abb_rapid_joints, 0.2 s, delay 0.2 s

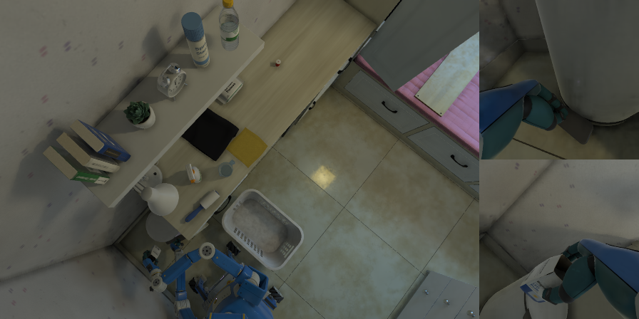R joints 92 12 -62 79 34 -98 70, 617 147 526, 28 -16 -95, 96 7 28, 57, tips 15 12 124, 21 83 125, 4 83 126. L joints 25 17 -40 79 5 -64 101, 596 62 90, 13 -47 -87, -71 -66 25, 0, tips 14 -47 121, 21 -51 125, 4 -47 123. Torso joints 19. Base. Camera 482 -496 2279, 11 -11 -99, -69 -72 0
T_ROB_R: MoveAbsJ [92.5,11.6,-62.2,79.4,34.1,-97.6,70.2], vmax, fine, tool0;
T_ROB_R: g_MoveTo 56.5;
T_ROB_R: Set_thumb [15.1,11.6,124.5];
T_ROB_R: Set_index [21.1,83.1,125.1];
T_ROB_R: Set_middle [4.2,83.1,125.9];
T_ROB_L: MoveAbsJ [24.8,17.1,-40.3,78.7,5.2,-63.9,100.8], vmax, fine, tool0;
T_ROB_L: g_MoveTo 0.0;
T_ROB_L: Set_thumb [14.2,-47.0,121.2];
T_ROB_L: Set_index [21.0,-51.1,124.6];
T_ROB_L: Set_middle [4.2,-46.8,123.3];
Set_torso [19.1];
Set_base [0.0,0.0,0.0];

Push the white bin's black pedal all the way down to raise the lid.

T_ROB_R: g_MoveTo 42.0;
T_ROB_R: Set_thumb [15.0,24.7,123.4];
T_ROB_R: Set_index [21.7,75.1,125.2];
T_ROB_R: Set_middle [4.2,78.9,125.2];
T_ROB_L: MoveAbsJ [24.9,15.6,-40.7,73.9,4.0,-60.2,101.3], vmax, fine, tool0;
T_ROB_L: Set_thumb [20.2,-74.8,104.9];
T_ROB_L: Set_index [19.2,-28.5,112.2];
T_ROB_L: Set_middle [5.1,-37.6,117.7];
Set_base [0.2,0.0,0.0];
